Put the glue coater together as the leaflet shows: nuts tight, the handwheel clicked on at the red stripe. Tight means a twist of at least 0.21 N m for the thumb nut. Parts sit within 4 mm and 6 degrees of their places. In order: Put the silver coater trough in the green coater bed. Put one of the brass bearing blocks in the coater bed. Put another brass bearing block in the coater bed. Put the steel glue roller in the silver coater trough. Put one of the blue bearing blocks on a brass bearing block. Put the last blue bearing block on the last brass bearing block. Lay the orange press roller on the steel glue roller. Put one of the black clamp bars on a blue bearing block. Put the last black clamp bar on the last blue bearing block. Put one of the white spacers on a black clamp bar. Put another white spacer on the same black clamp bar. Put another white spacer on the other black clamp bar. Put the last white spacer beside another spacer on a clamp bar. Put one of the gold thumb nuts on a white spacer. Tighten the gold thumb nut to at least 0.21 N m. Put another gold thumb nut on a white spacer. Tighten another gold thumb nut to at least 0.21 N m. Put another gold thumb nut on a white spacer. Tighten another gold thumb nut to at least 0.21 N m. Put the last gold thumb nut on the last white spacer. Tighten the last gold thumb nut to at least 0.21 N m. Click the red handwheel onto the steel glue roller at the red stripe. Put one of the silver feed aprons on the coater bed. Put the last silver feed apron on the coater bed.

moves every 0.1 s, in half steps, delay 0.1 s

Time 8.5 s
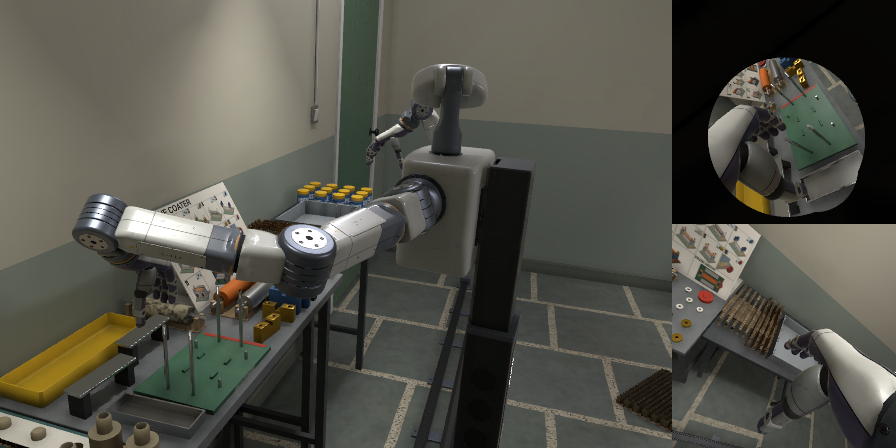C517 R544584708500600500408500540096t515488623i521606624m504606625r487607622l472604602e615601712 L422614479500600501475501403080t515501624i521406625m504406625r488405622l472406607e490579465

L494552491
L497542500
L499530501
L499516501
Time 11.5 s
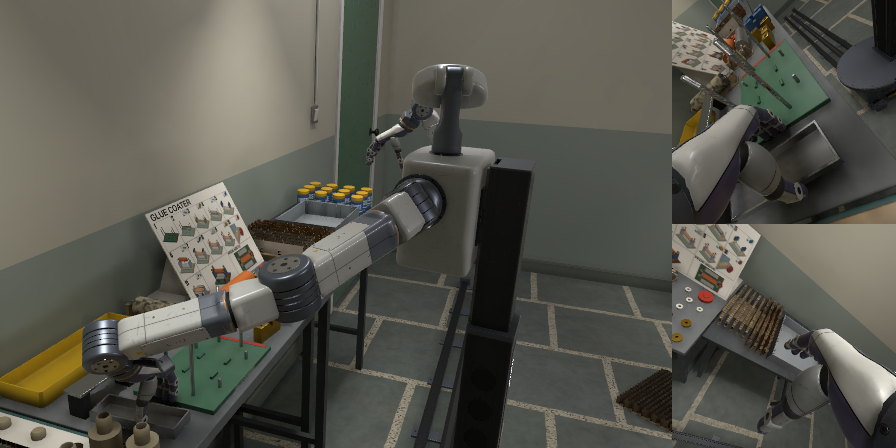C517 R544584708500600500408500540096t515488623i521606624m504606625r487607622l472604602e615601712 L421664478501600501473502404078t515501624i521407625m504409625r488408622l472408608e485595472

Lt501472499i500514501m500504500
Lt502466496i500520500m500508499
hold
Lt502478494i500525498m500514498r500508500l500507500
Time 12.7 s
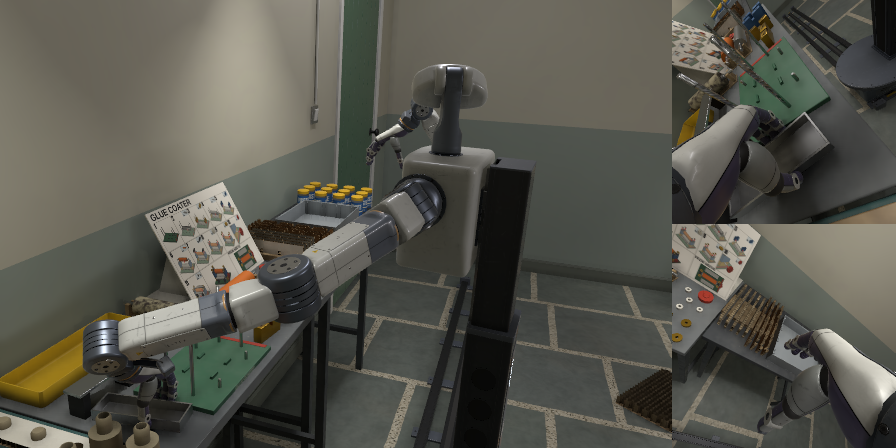C517 R544584708500600500408500540096t515488623i521606624m504606625r487607622l472604602e615601712 L421665478500600500473500404054t516484624i521414625m504415625r487417622l472419609e485595472

Li499522498m500511499l500501500
Ll500502500
Lt503467491
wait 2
L501498499
L506490497
L511482494
L518474493
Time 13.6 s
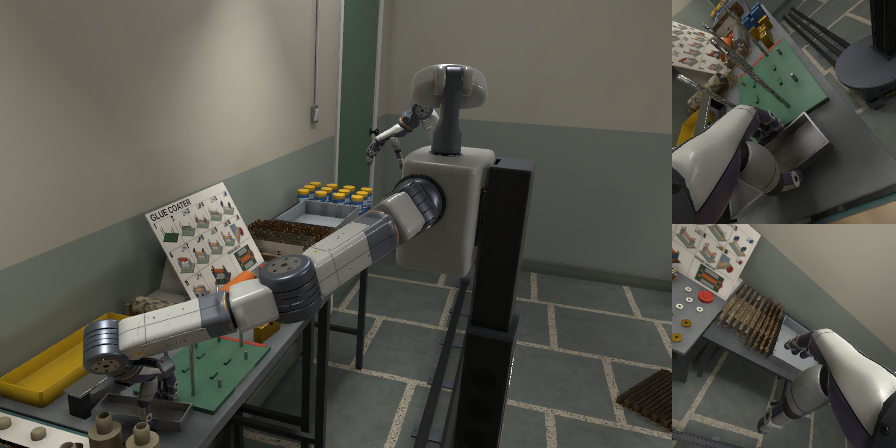C517 R544584708500600500408500540096t515488623i521606624m504606625r487607622l472604602e615601712 L422664477501600500473500404054t516484624i520414625m504416626r487417622l472421609e487593470

L521468493
L523462492t501468491i500521498m501510498
L517454495
L509448497
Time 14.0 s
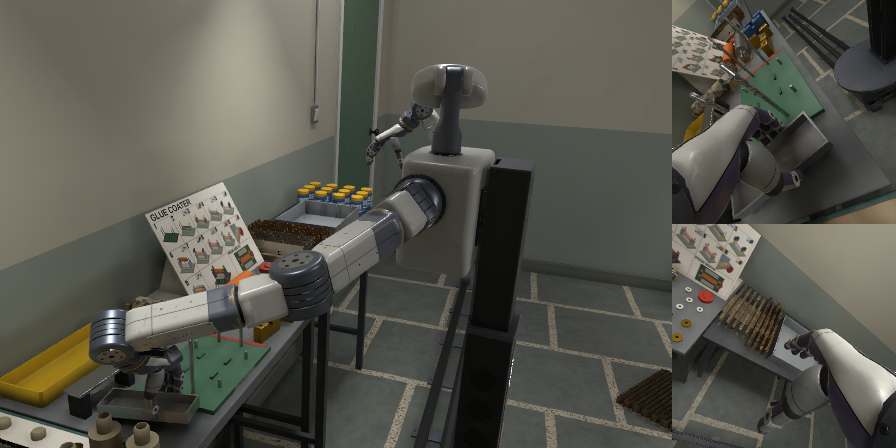C517 R544584708500600500408500540096t515488623i521606624m504606625r487607622l472604602e615601712 L426657476500600500473500404054t517484624i521414625m504416626r487418622l472421609e492588464

L503442497
L503444497
L503464500
L500486500
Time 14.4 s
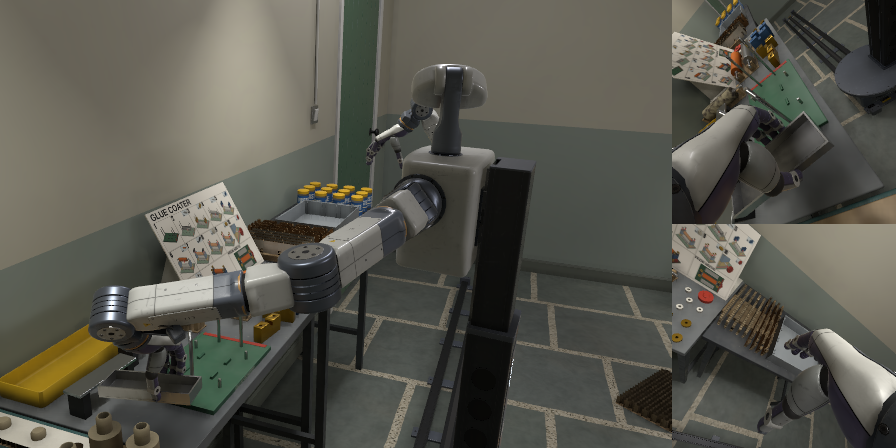C517 R544584708500600500408500540096t515488623i521606624m504606625r487607622l472604602e615601712 L427645475500600500473500404054t516484624i521414625m504416626r487417622l472421609e495584462

L500498500t500469492m500509498
hold
hold
L500486500
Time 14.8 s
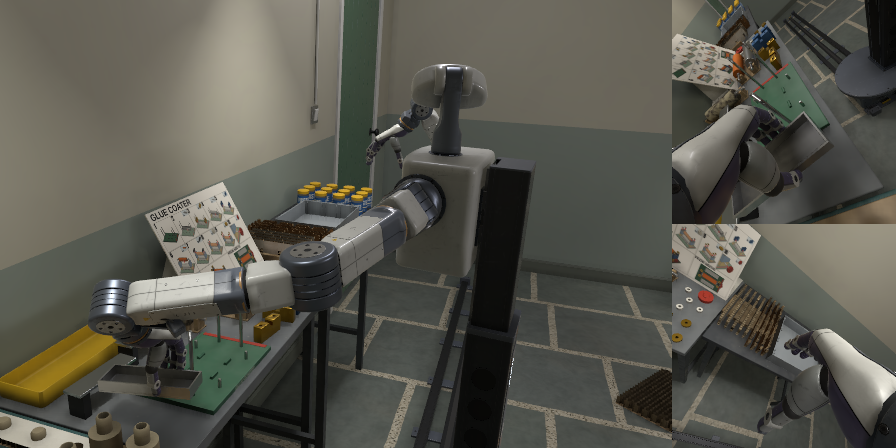C517 R544584708500600500408500540096t515488623i521606624m504606625r487607622l472604602e615601712 L427645475500600500473500404054t516484624i521414625m504416625r487417622l472421609e495584462

L499472499
L497458500
L500452503
L500440503
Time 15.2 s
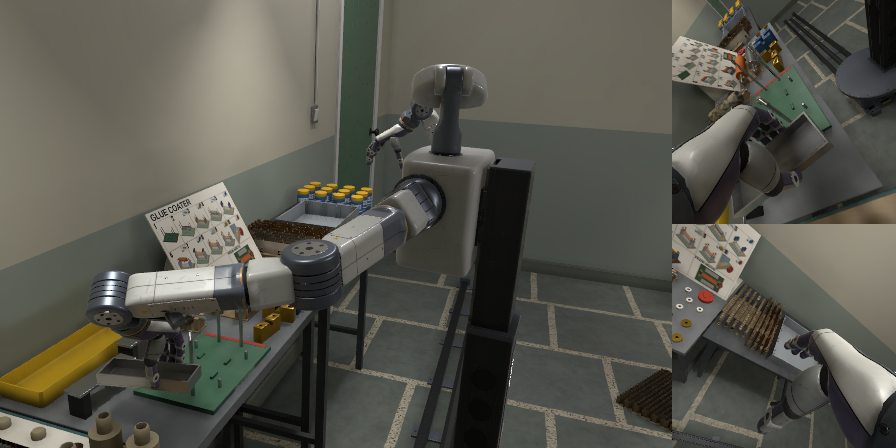C517 R544584708500600500408500540096t515488623i521606624m504606625r487607622l472604602e615601712 L427639475500600500473500404054t516484624i521414625m504416625r487417622l472421609e495582462

L500430503
L499418504
L501414507500498500500
L505426520500490500500
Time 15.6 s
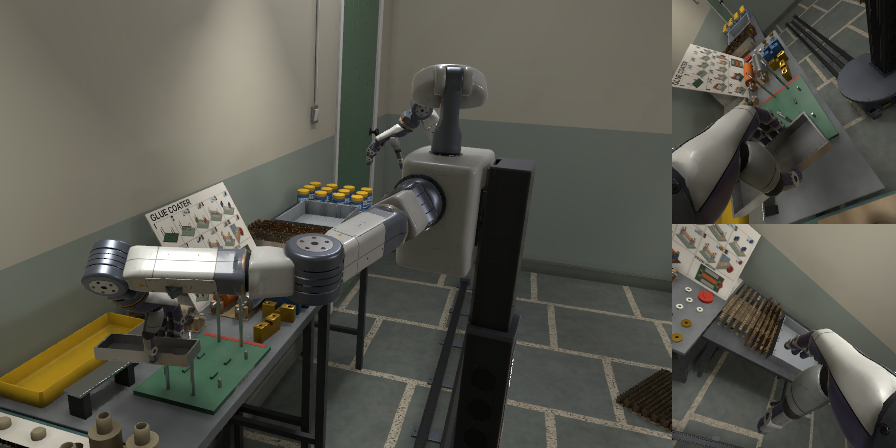C517 R544584708500600500408500540096t515488623i521606624m504606625r487607622l472604602e615601712 L426623476500600500473500404054t516484624i521414625m504416625r487417622l472421609e495579461

L508448531500480500500
L511470537499472501500
L509482538500466503500
L508492540501464501500
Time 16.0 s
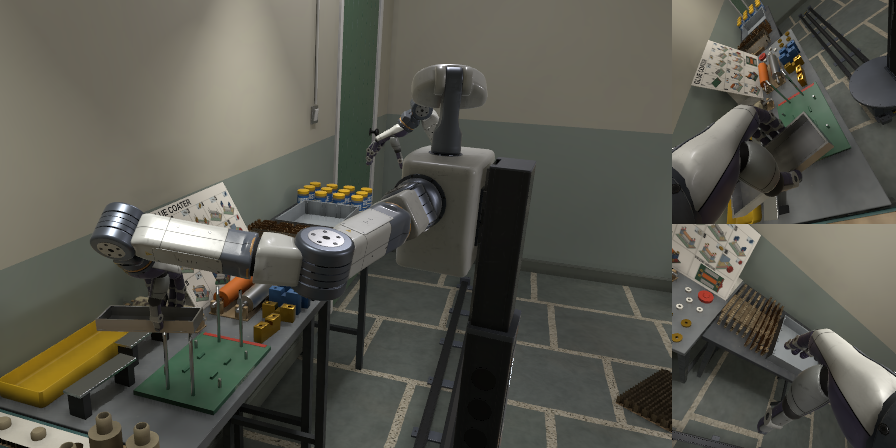C517 R544584708500600500408500540096t515488623i521606624m504606625r487607622l472604602e615601712 L428614482500600499489499401054t516484624i521414625m504416625r487417622l472421609e502575457

L508496543501464501500
L509498544501466501500e540480483
L511498545501466501500e536482485
L511498548501464501500
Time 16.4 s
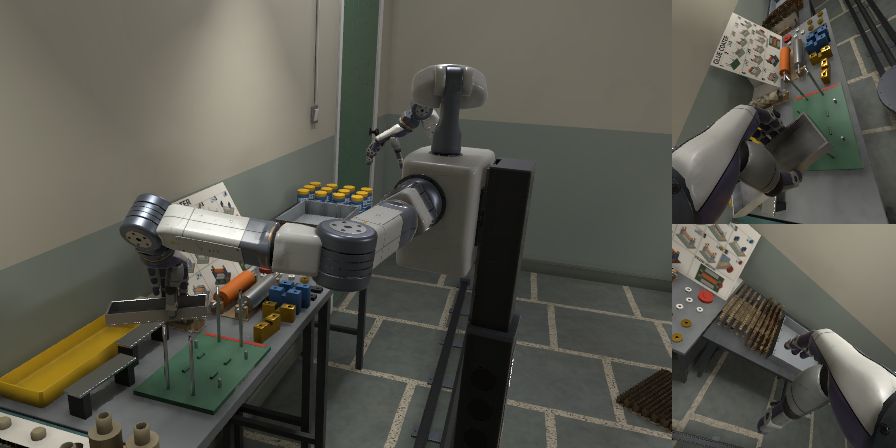C517 R544584708500600500408500540096t515488623i521606624m504606625r487607622l472604602e615601712 L430613491500600499515499401054t516484624i521414625m504416625r487417622l472421609e510570454

L511498548501464501500
L511502548499466501500
L508498548499464501500
L509496550500464503500
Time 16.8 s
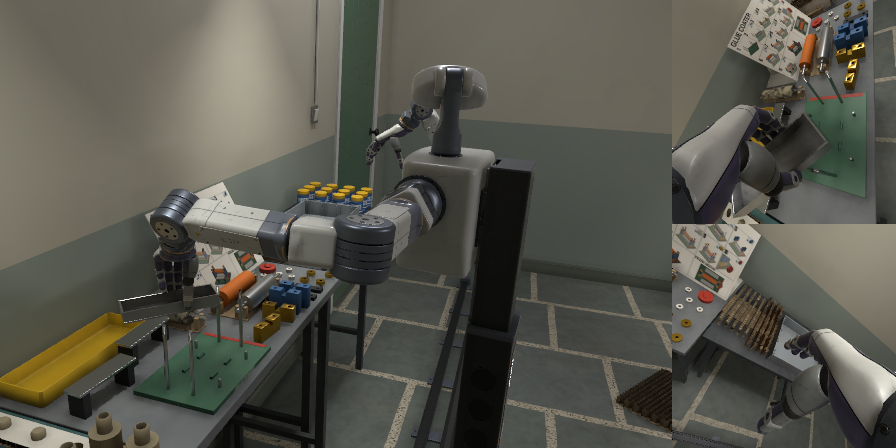C517 R544584708500600500408500540096t515488623i521606624m504606625r487607622l472604602e615600712 L432613502499600498540499408054t516484624i521414625m504416625r487417622l472421609e516566452

L511498548501464501500
L512500547500466500500
L512500547499466501500
L511500548500466503500
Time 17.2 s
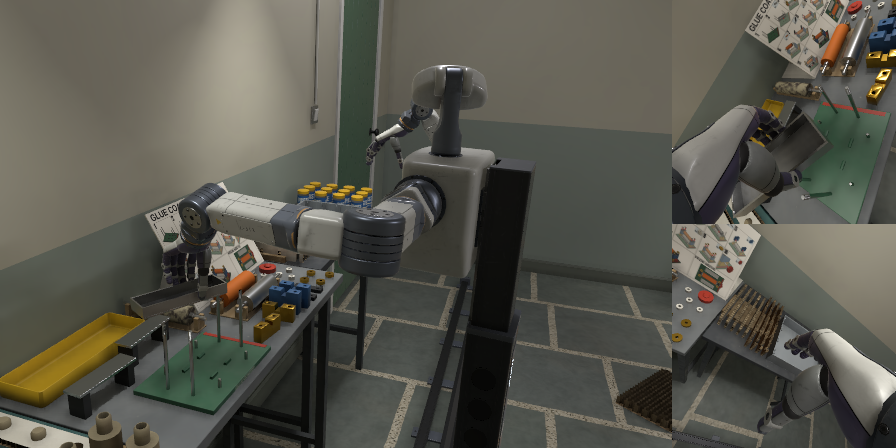C517 R544584708500600500408500540096t515488623i521606624m504606625r487607622l472604602e615600712 L434613512500600498562498421054t516484624i521414625m504416625r487417622l472421609e518564451

L509500550501464501500
L509502547500464500500
L508504543500464500500
L508510537499464501500
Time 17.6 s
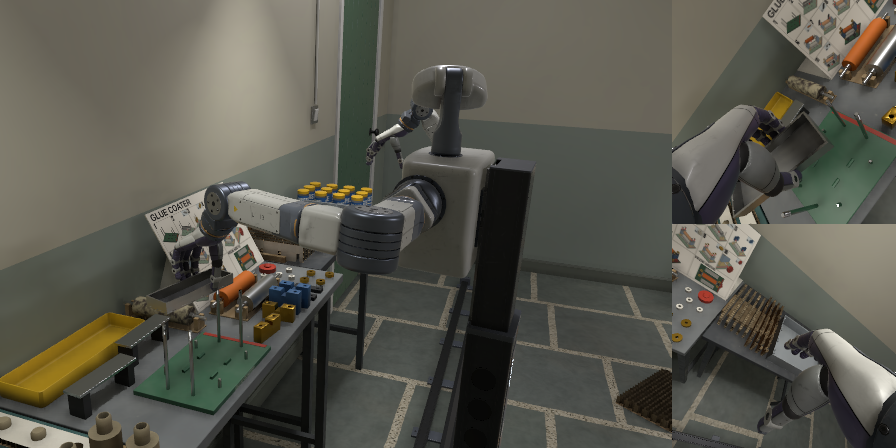C517 R544584708500600500408500540096t515488623i521606624m504606625r487607622l472604602e615600712 L436613522499600497580499440054t516484624i521414625m504416625r487417622l472421609e516564452

L508518534500468503500
L507544530501478501500
L505572526500490500500t500470492i500520498r501504499
L504592516
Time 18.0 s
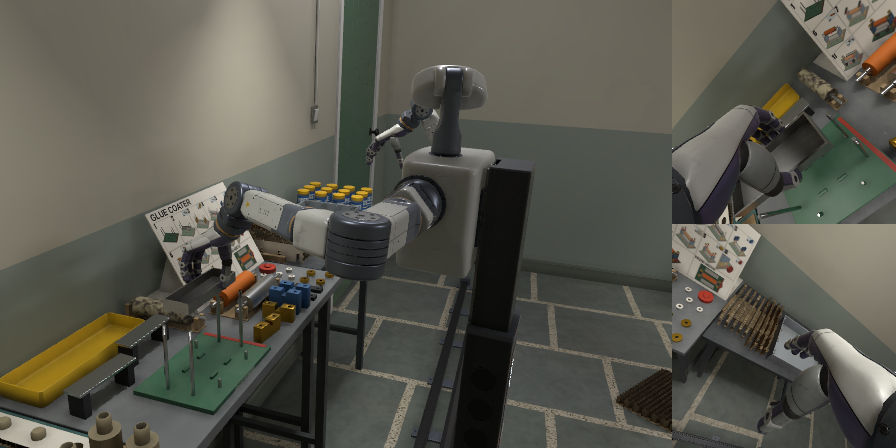C517 R544584708500600500408500540096t515488623i521606624m504606625r487607622l472604602e615600712 L438620528499600497590500457054t516484624i521414625m504416625r487417622l472421609e511568454

L503598506
L501592499
L504584499
L503572497
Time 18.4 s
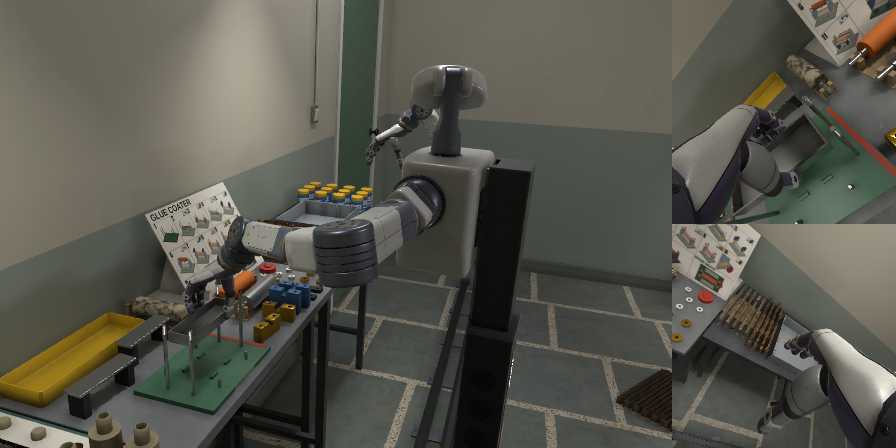C517 R544584708500600500408500540096t515488623i521606624m504606625r487607622l472604602e615600712 L438640530499600497590499457054t515484624i521414625m504416625r488417622l472421609e507572455

L501562499
L501550499
L500540497
L500530500
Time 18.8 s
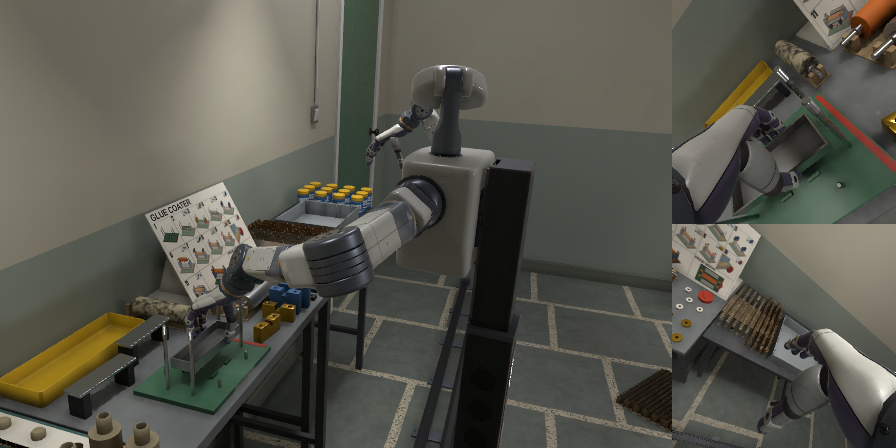C517 R544584708500600500408500540096t515488623i521606624m504606625r487607622l472604602e615600712 L439653529499600497590499457054t515484624i521414625m504416625r488417622l472421609e505576456

L501520501t502469492i499519498
L500510500
L500502500
hold
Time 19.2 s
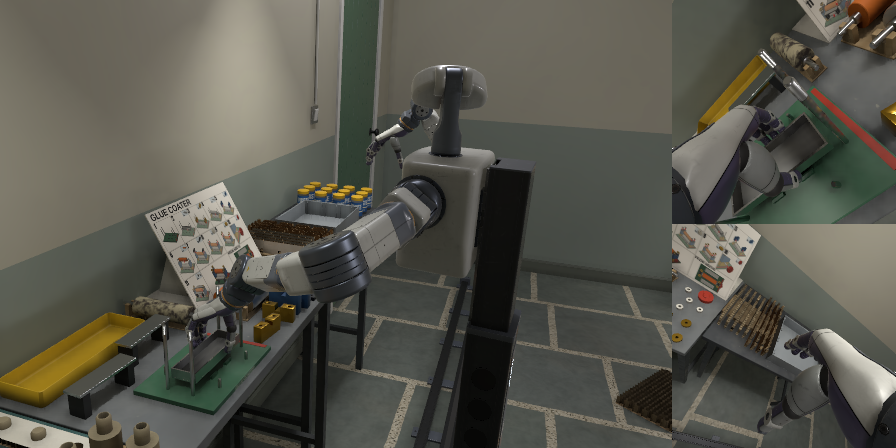C517 R544584708500600500408500540096t515488623i521606624m504606625r487607622l472604602e615600712 L439657529499600497590500457054t515484624i521414625m504416625r488417622l472421609e504577456

hold
hold
L499500501500498500500
L496504501499496501500
L494506503496494501500
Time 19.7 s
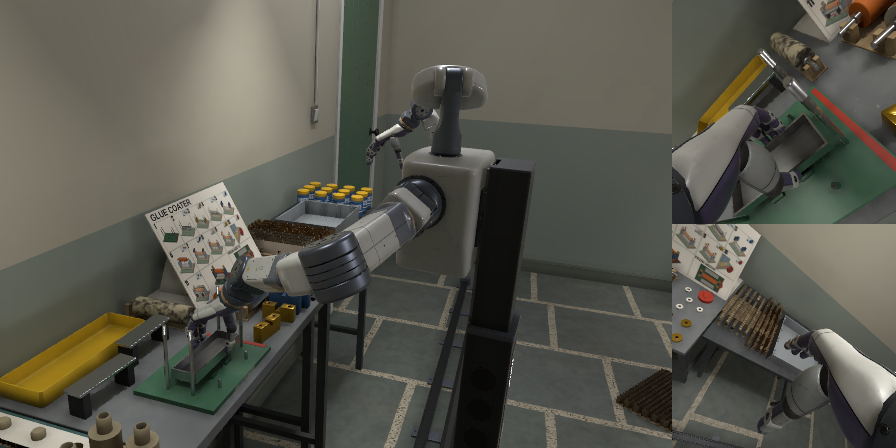C517 R544584708500600500408500540096t515488623i521606624m504606625r487607622l472604602e615600712 L438657529499600497591500458054t515484624i521414625m504416625r488417622l472421609e504578456

L497508503
L497508503t503470492
L500510500
L500508500
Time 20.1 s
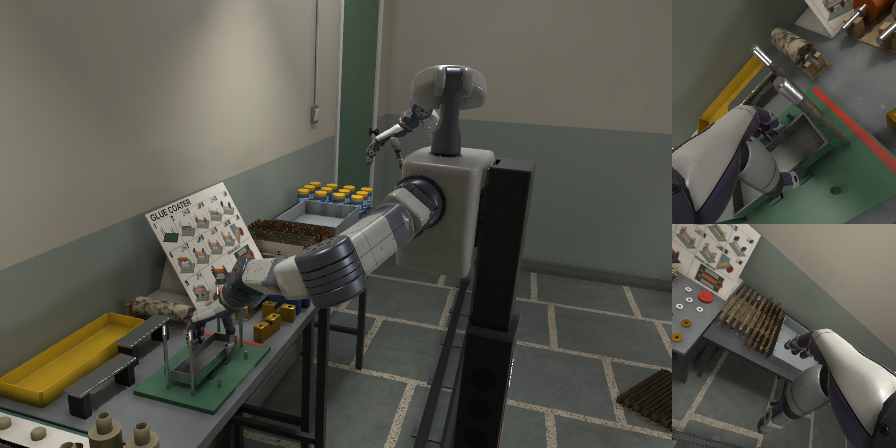C517 R544584708500600500408500540096t515488623i521606624m504606625r487607622l472604602e615600712 L438659530499600495591499460054t516484624i521414625m504416625r488417621l472421609e503580457

L500508500
L500506500
L500506500
L500508500
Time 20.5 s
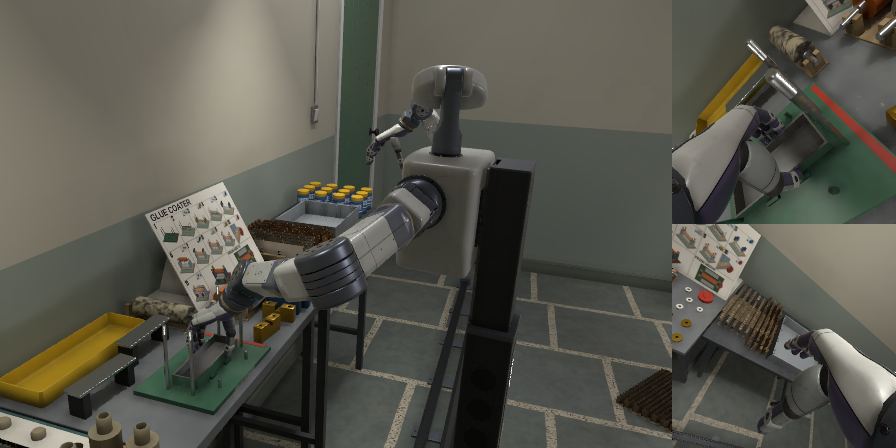C517 R544584708500600500408500540096t515488623i521606624m504606625r487607622l472604602e615600712 L438660530498600495591500460054t516485624i520415625m504416625r488418621l472421609e502580457

L500500500
Lt501470493r500503500
L497496500
hold
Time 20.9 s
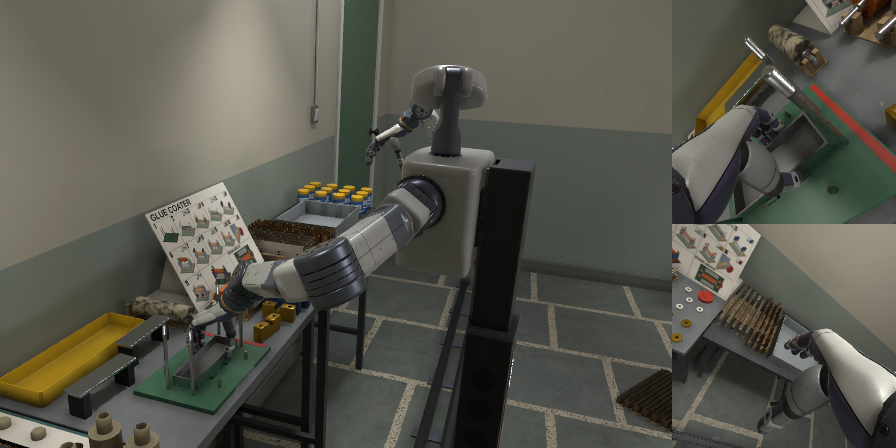C517 R544584708500600500408500540096t515488623i521606624m504606625r487607622l472604602e615601712 L438661530499600495591499459054t516485624i521415625m504416625r488418622l472421609e502580457

hold
L499498501t501469492
hold
L500500503500502500500
L501500501500504500500
L501502501
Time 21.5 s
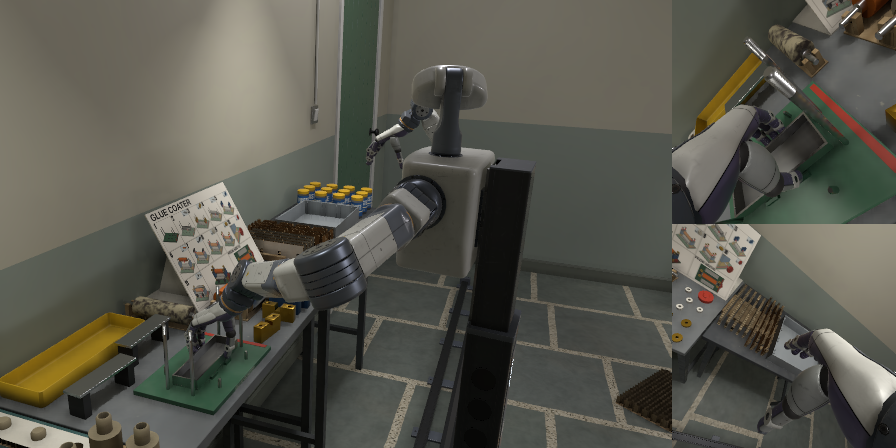C517 R544584708500600500408500540096t515488623i521606624m504606625r487607622l472604602e615600712 L438661530499600495591499459054t516485624i520415625m504416625r488418622l472421609e502580457

hold
L500504500
hold
L500504500
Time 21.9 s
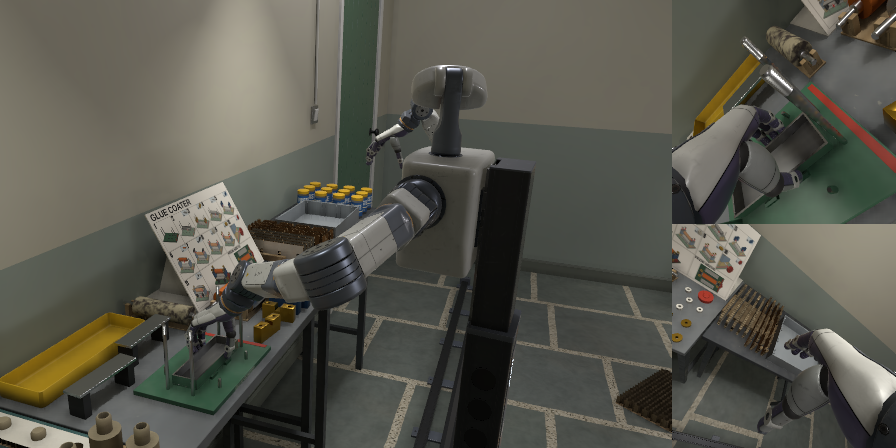C517 R544584708500600500408500540096t515488623i521606624m504606625r487607622l472604602e615600712 L438661530499600495591499458054t516485624i520415625m504416625r488418622l472421609e502581457

hold
L500504500
hold
L500506500
hold
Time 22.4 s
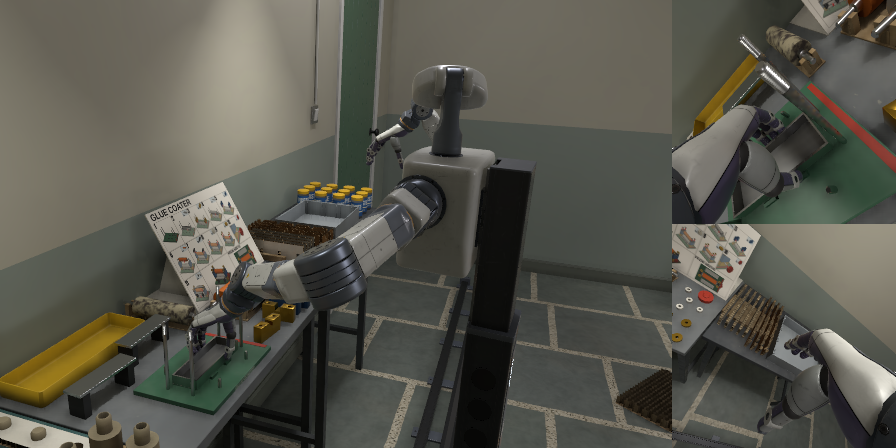C517 R544584708500600500408500540096t515488623i521606624m504606625r487607622l472604602e615600712 L438661530498600495591500458054t516485624i520415625m504416625r488418622l472421609e502581457

L500500500500500500500t500471493i500518498m501508499
Lt501470493
hold
hold
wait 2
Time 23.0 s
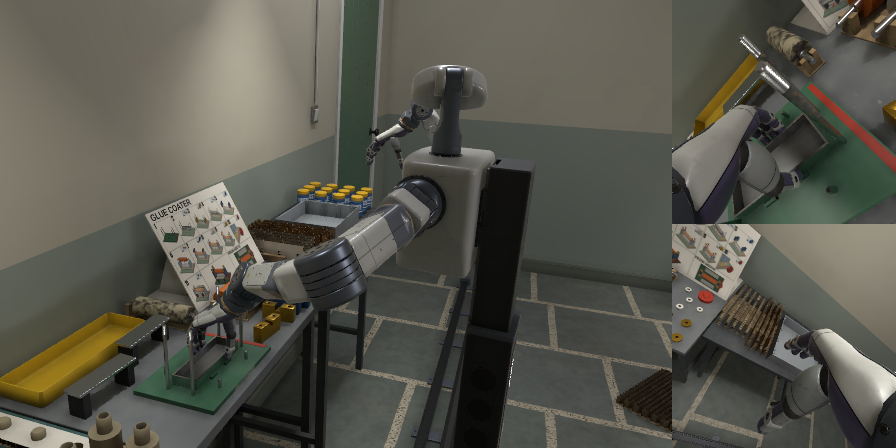C517 R544584708500600500408500540096t515488623i521606624m504606625r487607622l472604602e615601712 L438661530498600495591500458055t516486625i521415625m504416625r488418622l472421609e502581457

Lt500473494i500515499m500507499r500503500
Lt500489499i500506500m500503500r500501500
Lt500501500i500499500m500499500r500499500l500499500
Lt500503500i500497500m500497500r500497500l500497500
Lt500504500i500495500m500495500r500495500l500496500
Lt500514499i500489500m500489500r500490500l500487498
Lt499512500i500493500m500490500r500493500l500488498
Lt499507500i501500500m500497500
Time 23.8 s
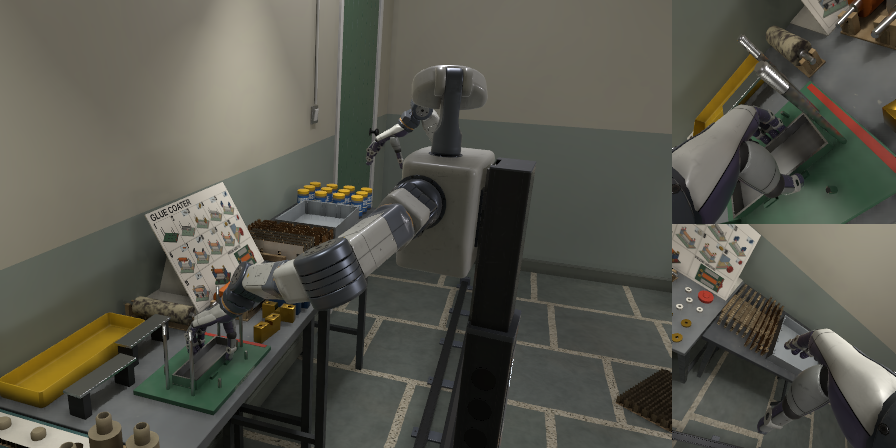C517 R544584708500600500408500540096t515488623i521606624m504606625r487607622l472604602e615600712 L438661530498600495591500458074t516495624i521405625m504407625r488410622l472411609e502581457

Li500504500m500503500
Lt500499500i500503500
Lt500499500l500501500
hold
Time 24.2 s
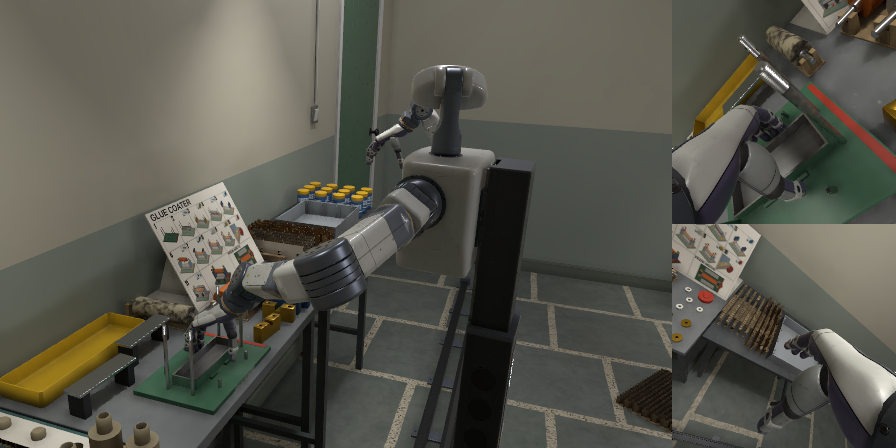C517 R544584708500600500408500540096t515488623i521606624m504606625r487607622l472604602e615600712 L438661530498600495591500458075t515499624i521408625m504408625r488408622l472407608e502581457

Ll500501501
Ll501501501
R500496500 L500496500
R500486500e500486500 L500486500l500499500e500486500
R500472500e500472500 L500472500e500470500
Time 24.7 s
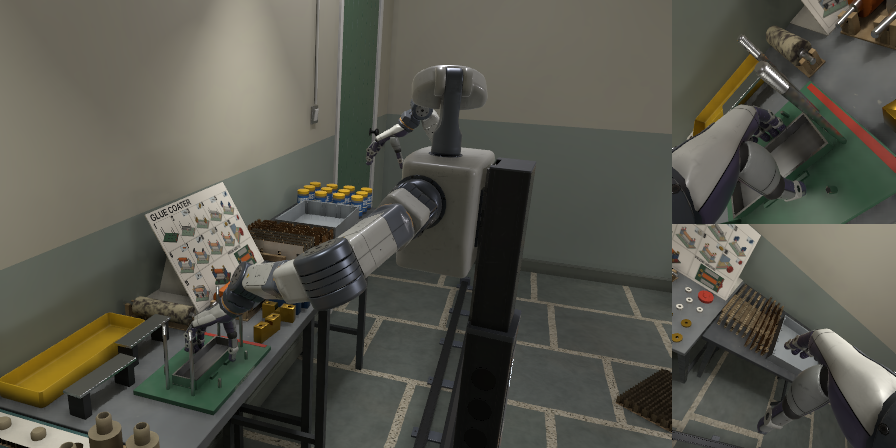C517 R544584708500600500408500540096t515488623i521606624m504606625r487607622l472604602e615599712 L438661530498600495591500458075t515499624i521408625m504408625r488408622l473408608e502580457

R500460500e500460500 L500460500e500460500
R500452500e500452503 L500452500e501456499
R500448500e500448503 L501450499e501454499
R500454500e500454500 L500454500e501456499
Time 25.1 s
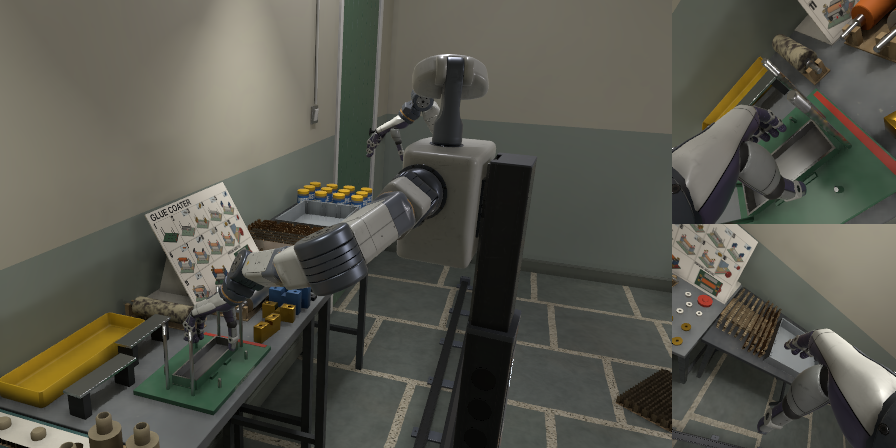C517 R544575708500600500408500540096t515488623i521606624m504606625r487607622l472604602e615589712 L438652530498600495591500458075t515499624i521408625m504408625r488408622l473408608e503570457

R500456500e500456500 L500456500e500456500
R500456500e500456500 L500456500e500456500
R500456500e500456500 L500454500e500456500
R500458500e500458500 L501458501e500458500
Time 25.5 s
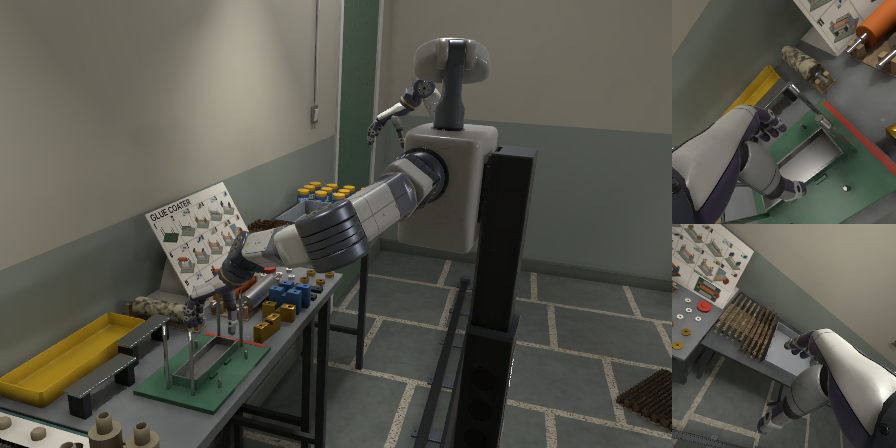C517 R544565708500600500408500540096t515488623i521606624m504606625r487607622l472604602e615580712 L438642530498600495591500458075t515499624i521408625m504408625r488408622l473408608e503561457

R500460500e500460500 L500460500e499458501
R500462500e500462500 L500462500e499460501
R500460500e500460500 L499458499e500460500
R500462500e500462500 L500464500e500464500
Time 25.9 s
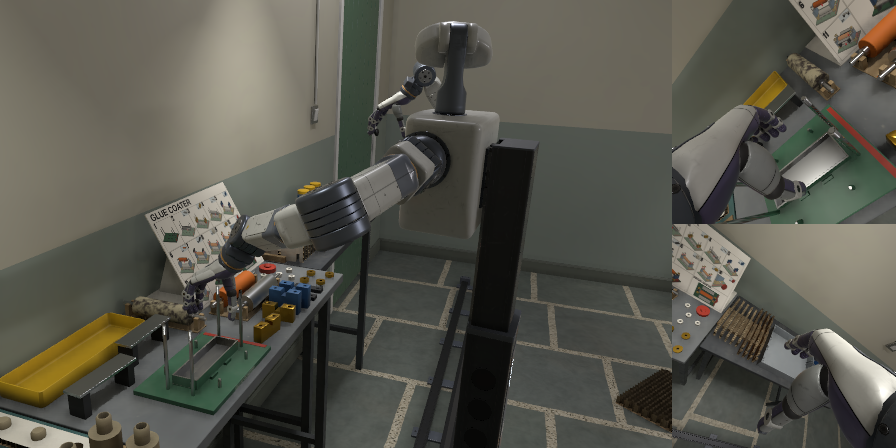C517 R544556708500600500408500540096t515488623i521606624m504606625r487607622l472604602e615571712 L438633530498600495591500458075t515499624i521408625m504408625r488408622l473408608e503552457

R500464500e501464499 L500466500e499464501
R500462500e500462500 L500462500e499460501
R500462500e500462500 L500460500e500460500
R500462500e500462500 L500460500e500464500
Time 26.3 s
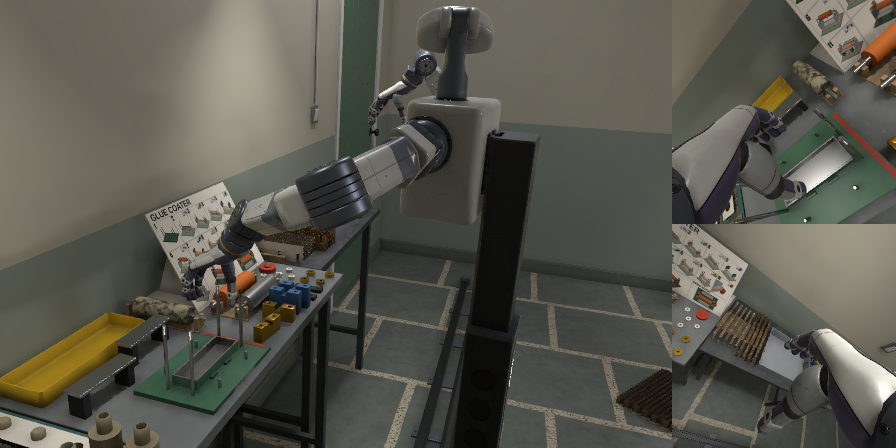C517 R544548708500600500408500540096t515488623i521606624m504606625r487607622l472604602e615563712 L438625530498600495591500458075t515499624i521408625m504408625r488408622l473408608e503544457

R500466500e500466497 L501468501e500466500
R500474500e500476494 L500476500e497468503
R500488500 L500486500
L500496500
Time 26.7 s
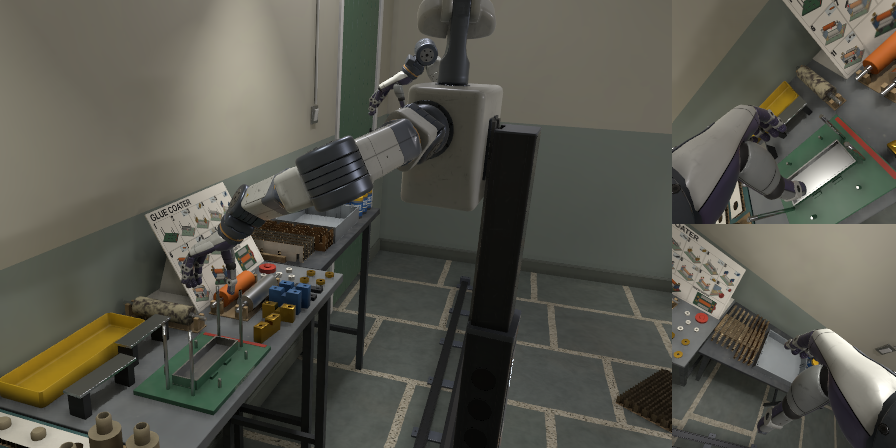C517 R544542708500600500408500540096t515488623i521606624m504606625r487607622l472604602e615558712 L438619530498600495591500458075t515499624i521408625m504408625r488408622l473408608e502538457

hold
hold
hold
hold
B500494500
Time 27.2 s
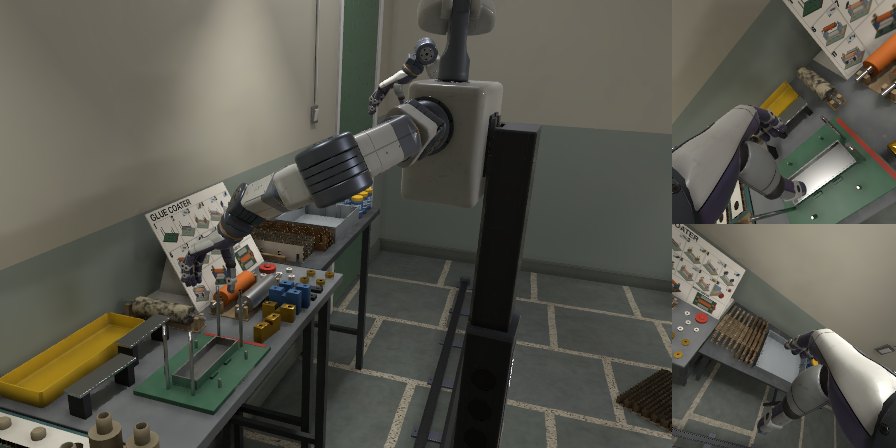C517 R544542708500600500408500540096t515488623i521606624m504606625r487607622l472604602e615558712 L438619530498600495591500458075t515499624i521408625m504408625r488408622l473408608e502538457

B502480500
B504464500
B504453500
L504494516 B504453500
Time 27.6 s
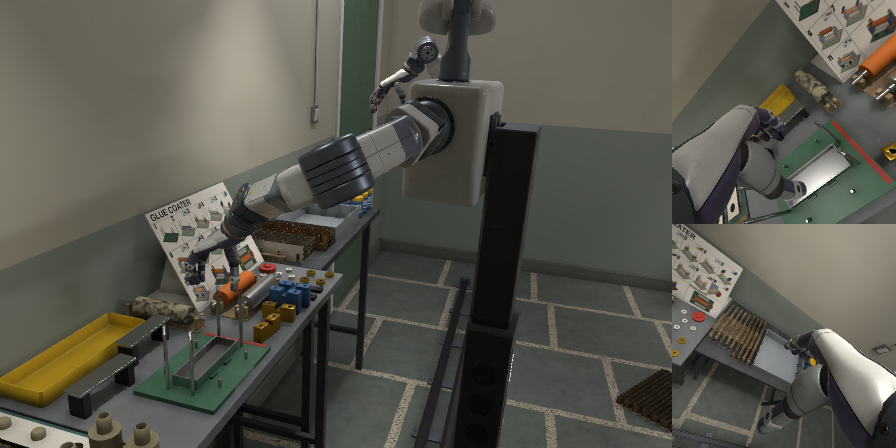C517 R546541715500600501408500540096t515488623i521606624m504606625r487607622l472604602e619558724 L440620538499600496591500458075t515499624i521408625m504408625r488408622l473408608e506538469

B504461500
B502477500
hold
R492490474
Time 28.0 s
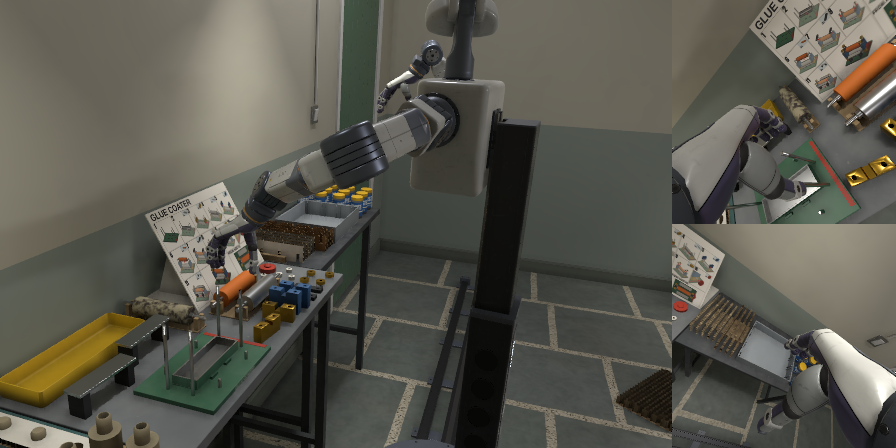C517 R552543734500600499408500540096t515488623i521606624m504606625r487607622l472604602e623558735 L446618555498600494591499458075t515499624i521408625m504408625r488408622l473408608e510538481

hold
hold
hold
hold
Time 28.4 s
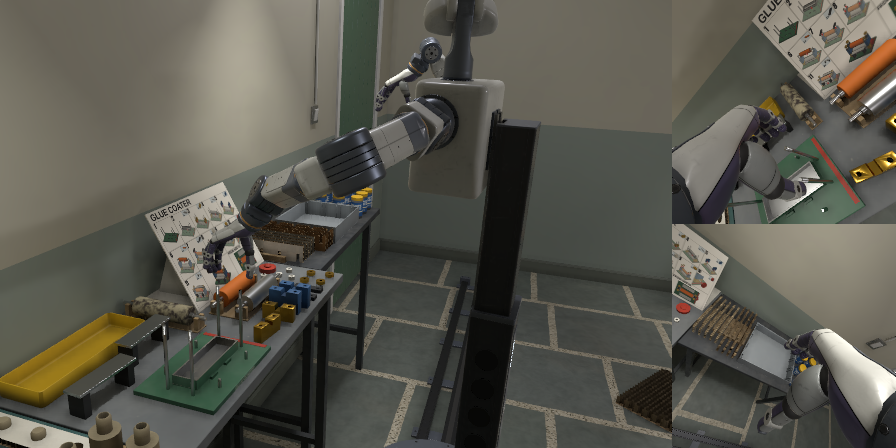C517 R551541729500600500408500540096t515488623i521606624m504606625r487607622l472604602e622558734 L445619551498600496591500458075t515499624i521408625m504408625r488408622l473408608e510538480

hold
hold
hold
hold
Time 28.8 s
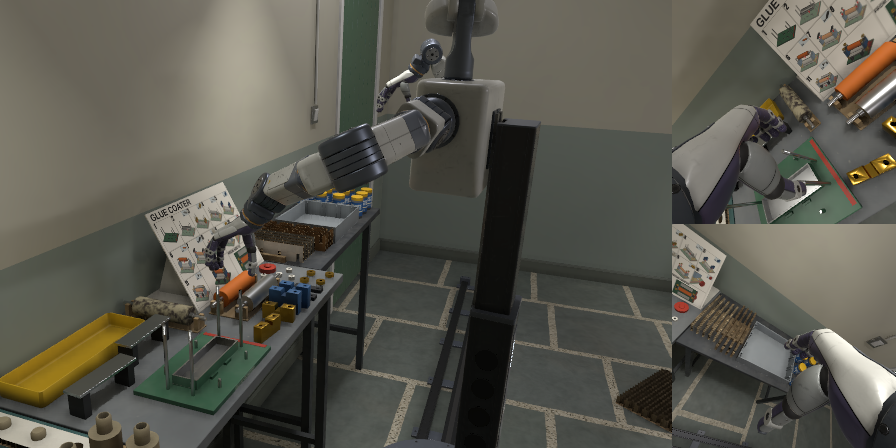C517 R551542730500600500408500540096t515488623i521606624m504606625r487607622l472604602e622558734 L445619552498600495591500458075t515499624i521408625m504408625r488408622l473408608e510538480

L503498506500496500500t500506500i500494500m500494500r500493500l500494497
L506498509501492501500t500513499i500487499m500486500r500489500l500490495
L508498509504490501500
L511498506506488500500r500493500l499491496
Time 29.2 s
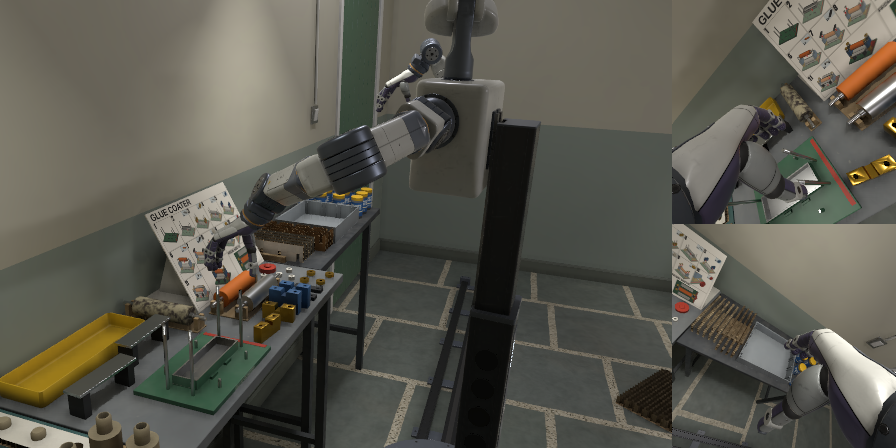C517 R551542731500600500408500540096t515488623i521606624m504606625r487607622l472604602e622558734 L446619553498600496592500461095t515508624i521398625m504398626r488399622l473403606e510539480

L514498506506484500500
L515498510506480503500
L518498513508478503500
L521498516508474503500
